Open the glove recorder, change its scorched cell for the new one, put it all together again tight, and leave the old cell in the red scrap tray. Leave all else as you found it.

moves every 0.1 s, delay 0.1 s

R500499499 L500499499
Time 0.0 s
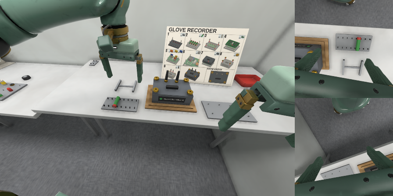C545 R555548274500600500404500527110e620512248 L479553329500600499404500527110e412512308

B501499501
B503498502
R500500500 L500500500 B505495503
B508493505
B511491508
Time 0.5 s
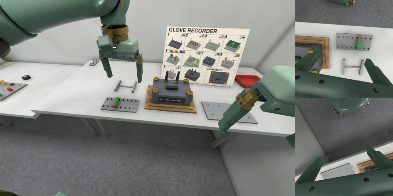C544 R555545271500600500403500526110e620510245 L479550326500600499403500526110e412509304

B513488509
B515486510
B517485512
B519484513
B520483513
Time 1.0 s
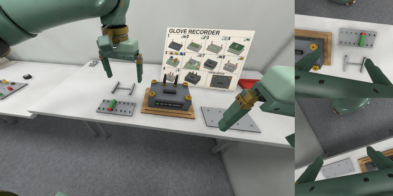C544 R555550275500600500403500526110e619514249 L479554330500600499403500526110e411514308

B521482514
B521482515
B521482515
B521482514
B521482513
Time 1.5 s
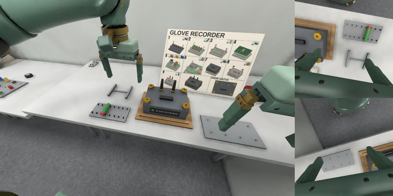C545 R555548276500600500404500526110e619512249 L480553331500600499404500527110e411512310

B519483513
B518485513
B516486511
B514487509
B512489508
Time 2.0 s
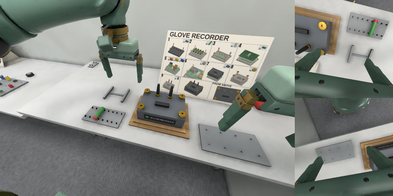C545 R557548272500600500403500526110e622512246 L481553327500600499403500526110e413512305

B510492507
B507494505
B504496503
hold
hold
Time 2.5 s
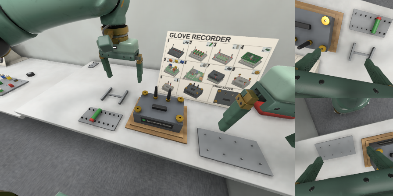C545 R553547273500600500404500527110e618511247 L478552329500600499404500527110e410511308

hold
hold
hold
R498500500500502500500 L498499499500502500500
R497500502500505500494 L495500499500505500494
R494501505500509500500 L492500500500509500500
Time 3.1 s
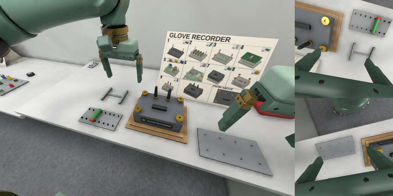C545 R553547273500600500404500528110e618511247 L478551329500600499404500528110e410511308

R492503506500512500495 L489500501500512500495
R491503507500514500500 L487500501500514500500
R491502508500515500495 L487499500500515500495
R491502508501515500500 L487499500500515500500
R491503507501515500495 L487499500500515500495
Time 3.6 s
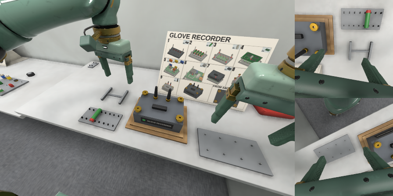C545 R549548277501600500413501550094e615512252 L472552329500600499413500550094e405514307

R491503507500515500500 L487499500500515500500
R491503507500515500496 L487499500500515500496
R491503507500515500500 L487499500500515501500
R491503507500514500495 L487499500500514501495
R492503508501514500500 L487499500500514500500
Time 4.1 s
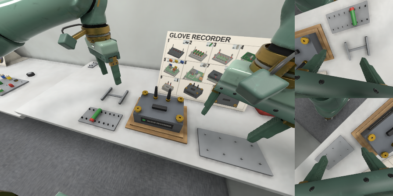C545 R544550281501600500431501573085e610513258 L465551330500600499431500573085e400517305

R492503508501515500495 L487499500500515500495e490502494
R491503507500515500500 L487500500500515500500e491501494
R490502507500515501495 L487500500500515500495e491501494
R491503508500515501500 L487500500500515500500e490500493
R491502508501515500495 L487499500500514500495e491499493
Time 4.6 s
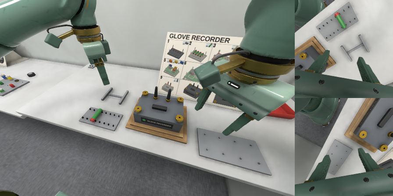C545 R539553287500600499457501590070e605516265 L457552331500600499458500591070e394520302

R491502507501515500500 L487498500501514500500e491501493
R491502507500514500496 L487499500501515500496e492502494
R491503508500514500500 L487500500500515501500e492502494
R491503507500515500495 L487499500500515501495e492501494
R491502507501515500500 L487499500500515500500e492500493
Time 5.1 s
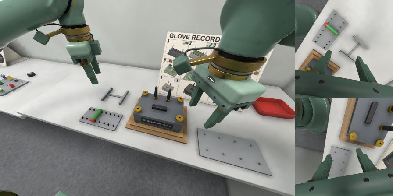C545 R535554291501600499482501598061e601517268 L450552331499600500482500598061e390520299

R491502507501514500495e495501505 L487499500500515500495e492499492
R491503507500515500500e491507509 L487499500500514500500
R491503508500515500496 L487499500500514500495
R491503508500514500500 L487499500500514500500e493499492
R492506506500513500500 L488499499500513500500e494496492
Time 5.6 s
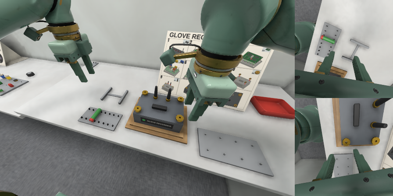C545 R530555295500600499511501599047e596518272 L443551331500600500511500599046e385520294

R494514504501510500500 L491499499500510500500
R497521502501506500500 L495500500500506501500
R499519501 L498499500500503501500
R500513500500501500503 L499499499500501500503
R500506500
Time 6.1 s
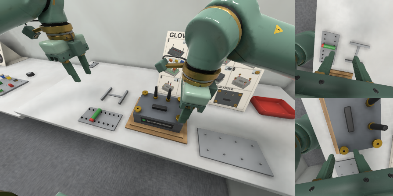C545 R527564297501600500527500596047e594525275 L439551331499600500527500596046e383520292

R499502499500500500495 L500500500500500500496
R500500499
hold
L500499499
hold
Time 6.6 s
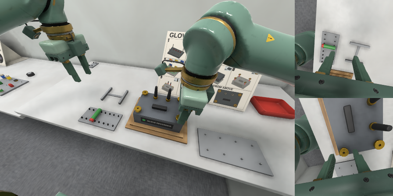C545 R527565297501600500527500596044e594525275 L439551331499600500527500596045e383520292

hold
hold
hold
L500499499
hold
L500499499
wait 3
R499502500500502500500
R499504500500505500497
R500504499500507500507
R500504499500507500500
R500505500500507500497
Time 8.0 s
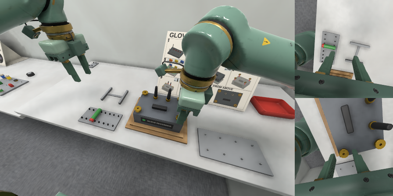C545 R527567297501600499533500594041e594527275 L439551331499600500527500596045e383520292

R500506500500508500500
R500505499500508500507
R500504499500507500500
R500504499501506500500
R500503499501504500500
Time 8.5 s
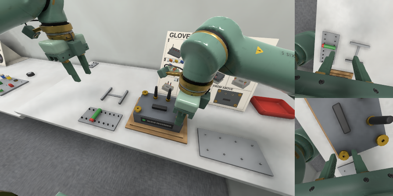C545 R527570297501600499547501589038e594529276 L439551331499600500527500596045e383520292

R500501499500502500500
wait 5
R500499499
hold
hold
R500499500500500500494
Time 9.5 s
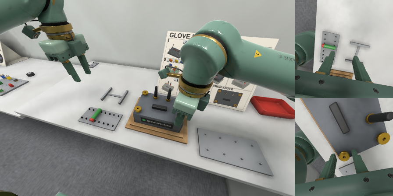C545 R527571297501600499550500587038e594530276 L439551331499600500527500596045e383520292

hold
R500499499500500500494
hold
R500500499500500500494
hold
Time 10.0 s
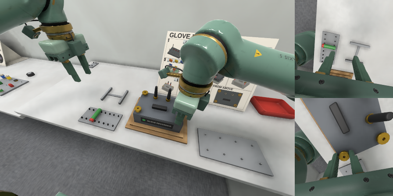C545 R527570297501600499550500587024e594530276 L439551331499600500527500596045e383520292

R500500499500500500494
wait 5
R500500499500498500500
R500500499500497500500
hold
hold
R500500499500498500500
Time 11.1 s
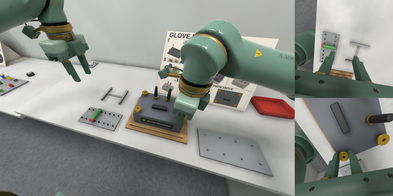C545 R527570297501600499548500588024e594530276 L439551331499600500527500596045e383520292

R499500499500496500500
hold
hold
hold
R500500499500499500506
hold
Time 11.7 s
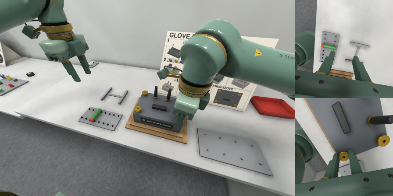C545 R527570297501600499545500589024e594530276 L439551331499600500527500596045e383520292

hold
hold
hold
R500499500
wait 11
R500499500500497500500
R500499499500491500500
R500499499500486500500
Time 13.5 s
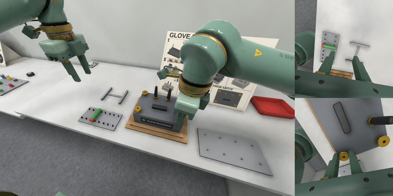C545 R527570297501600499541500591024e594529276 L439551331499600500527500596045e383520292

R500499499500484500500
R499499499500485500500
R499499499500485500500
R500499499500485500500
R500499499500485500500
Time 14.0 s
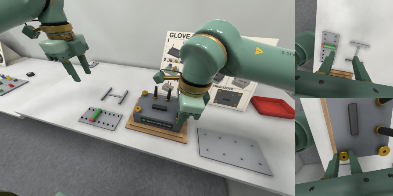C545 R527570297501600500513500599024e594527275 L439551331499600500527500596045e383520292

R500499499500485500500
R500499499500485500500
R500499499500485500500
R500499499500485500500
R500499499500485500500
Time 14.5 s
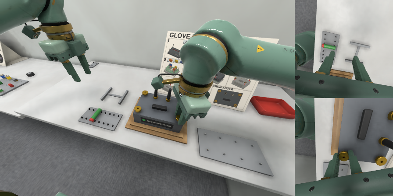C545 R527570297501600500487500599023e594525275 L439551331499600500527500596045e383520292

R500499499500485500500
R500499499500485500500
R500499499500485500500
R500499499500485500500
R500499499500485500500
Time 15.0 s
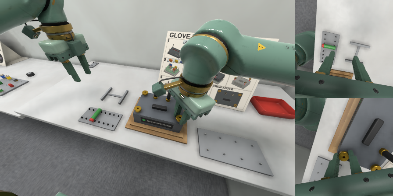C545 R527570297501600500459500591023e595523274 L439551331499600500527500596045e383520292

R500499499500489500500
R500499499500495500500
hold
hold
R500499499500492500500
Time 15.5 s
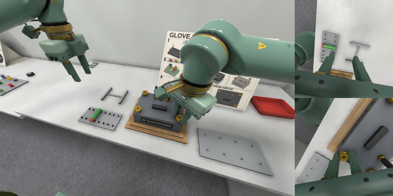C545 R527570297501600500445500583023e595522274 L439551331499600500527500596045e383520292

R500499499500478500500
R500499499500468500500
R499499499500465500500
R499499499500465500500
R500499499500465500500
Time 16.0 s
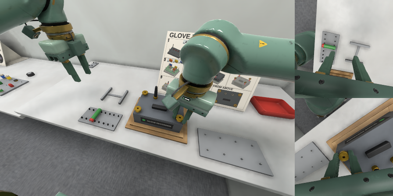C545 R526570297501600501412500547023e595518273 L439551331499600500527500596045e383520292

R500499499500465500500
R500499499500465500500
R500499499500465500500
R500499499500473500500
R500499499500487500500
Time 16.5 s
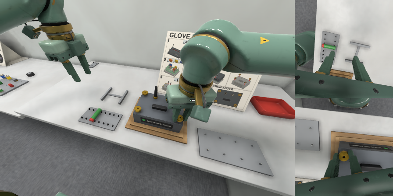C545 R526570297500600501401500488023e594515272 L439551331499600500527500596045e383520292

hold
hold
hold
hold
hold
R500498499
hold
R500499499
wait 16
R500499499500500500515
hold
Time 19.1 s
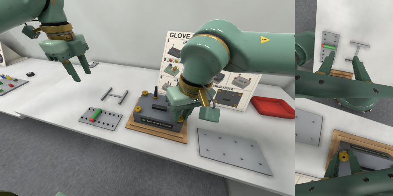C545 R526570297500600501403500476023e594515272 L439551331499600500527500596045e383520292

hold
hold
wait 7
R500500500500505500500
R500500500500517500500
R500499499500526500500
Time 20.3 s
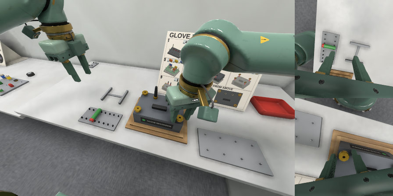C545 R526570297500600501401500488038e594515272 L439551331499600500527500596045e383520292

R500499499500529500500
R500500499500530500500
R500500500500530500500
R500499500500530500500
R500499499500530500500
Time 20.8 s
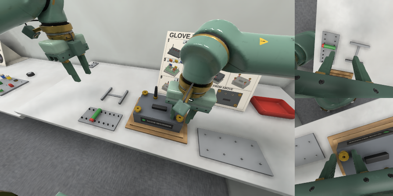C545 R526570298500600500408500539038e595517273 L439551331499600500527500596045e383520292

R500500499501530500500
R500500499501530500500
R500499499500530500500
R500499499500530500500
R500500499500530500500
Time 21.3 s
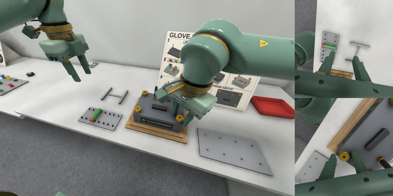C545 R527570297501600500450500586038e595520273 L439551331499600500527500596045e383520292

R500500499500530500500
R500499500500530500500
R500499500500530500500
R500500499500530500500
R500500499500529500500
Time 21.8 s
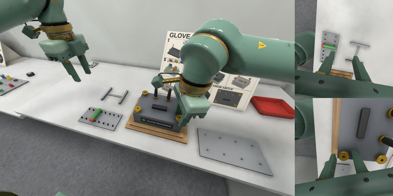C545 R527570297501600500500500600038e595522274 L439551331499600500527500596045e383520292

R500500499500529500500
R500499499500530500500
R500499499501530500500
R500500500501530500500
R500500500500530500500
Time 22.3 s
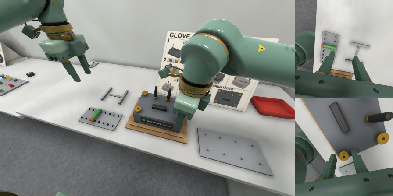C545 R527570297501600500554500584038e595525275 L439551331499600500527500596045e383520292

R499499500500530500500
R500499499500530500500
R500500499500530500500
R500500500500530500500
R500500499500525500500
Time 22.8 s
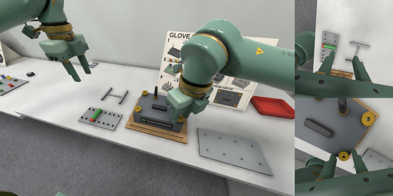C545 R527570297500600499594500535038e594529276 L439551331499600500527500596045e383520292

R500499499500513500500
hold
hold
R501500499
hold
hold
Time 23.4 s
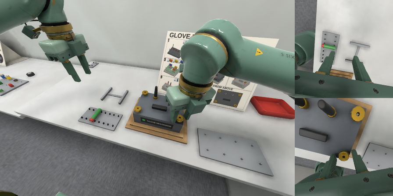C545 R527570297500600499597500524038e594529275 L439551331499600500527500596045e383520292

hold
R499499500500500500496
hold
R500500499500500500496
R500500499500500500496
R500499499500500500496
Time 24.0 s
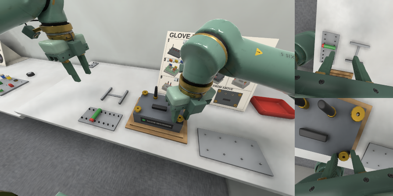C545 R527570297500600499597500524032e594529276 L439551331499600500527500596045e383520292

R500499499500500500496
R500499499500500500496
R500500500500500500496
R500500500500500500496
hold
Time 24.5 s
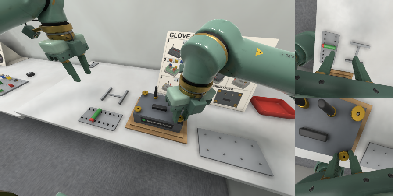C545 R527570297500600499597500524024e594529276 L439551331499600500527500596045e383520292

R500500500500500500496
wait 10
R500499499
hold
hold
hold
hold
hold
hold
hold
R500499499500494500500
R500499499500479500500
R501499499500466500500
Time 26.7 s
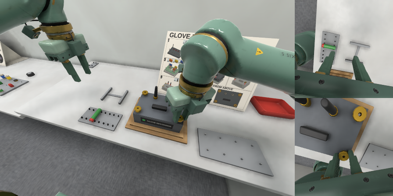C545 R527570296500600499595500532023e594529275 L439551331499600500527500596045e383520292

R501499500500462500500
R500499500501461500500
R500499500501461500500
R500499500500461500500
R500499500500461500500
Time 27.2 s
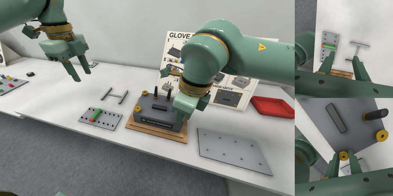C545 R527570297500600499549500587023e595524274 L439551331499600500527500596045e383520292

R500499500500462500500
R500499499500462500500
R500499499500461500500
R500499499500461500500
R500499500500461500500
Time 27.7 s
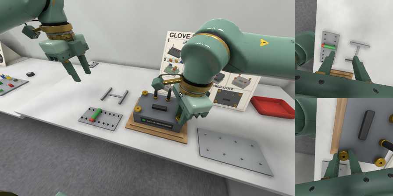C545 R527570297501600500470500595023e595518273 L439551331499600500527500596045e383520292

R500499500500461500500
R500499500501461500500
R500499499501462500500
R500499499500462500500
R500499499500461500500
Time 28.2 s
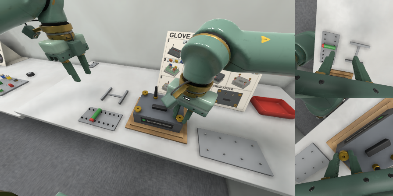C545 R527570298500600501417500556023e595515272 L439551331499600500527500596045e383520292

R499499500500461500500
R499499499500461500500
R500499499500461500500
R500499499500468500500
R500499499500483500500
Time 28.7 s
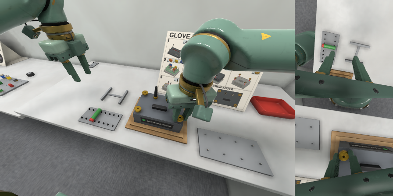C545 R526570297500600501402500481023e594511271 L439551331499600500527500596045e383520292

hold
hold
hold
hold
hold
R500498499
hold
R500499499
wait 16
R500499499500500500515
hold
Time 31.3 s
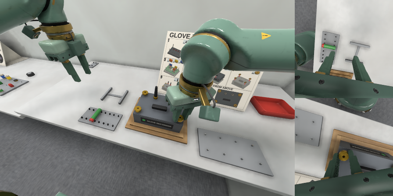C545 R526570297500600501403500477038e594511271 L439551331499600500527500596045e383520292

hold
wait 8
R500500500500506500500
R500500500500518500500
R500499499500527500500
R500499499500530500500
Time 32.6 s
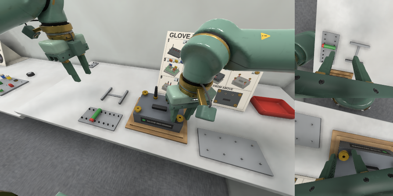C545 R526570298500600501401500489038e594512271 L439551331499600500527500596045e383520292

R500500499500530500500
R500500499500530500500
R500500499500530500500
R500499500501530500500
R500499500501530500500
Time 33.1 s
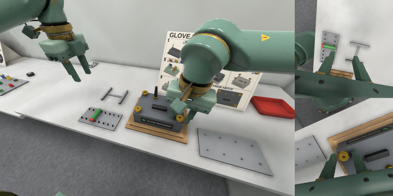C545 R526570297500600500414500551038e594514272 L439551331499600500527500596045e383520292

R500500499500530500500
R500500499500530500500
R500499499500530500500
R500499499500530500500
R500500499500530500500
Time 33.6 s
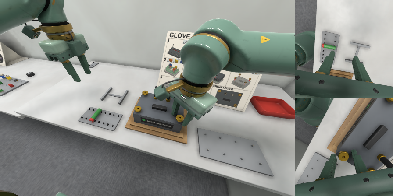C545 R527570297501600500456500590038e594516272 L439551331499600500527500596045e383520292

R500500500500530500500
R499499500500529500500
R499499499500529500500
R500500499500530500500
R500500499501530500500
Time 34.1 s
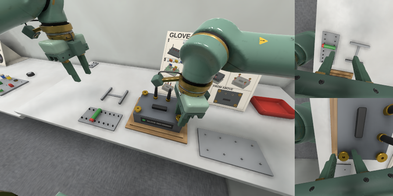C545 R527570297501600500512500599038e594518273 L439551331499600500527500596045e383520292

R500499499501530500500
R500499499500530500500
R500500499500530500500
R500500499500530500500
R500499499500530500500
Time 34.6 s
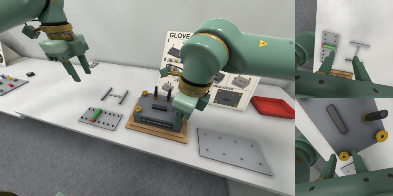C545 R527570297501600500560500580038e594520274 L439551331499600500527500596045e383520292

R500499500500530500500
R500500500500530500500
R500500499500530500500
R500500499500524500500
R500500500500512500500
